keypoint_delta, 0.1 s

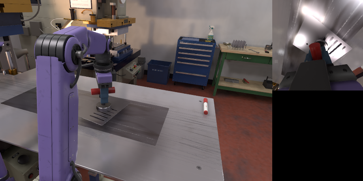R -115 330 628, -4 99 13, 30 14 -94, 29. Camera 408, 2 42 91, 100 -4 0

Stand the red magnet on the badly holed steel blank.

R456500530496500490496498512
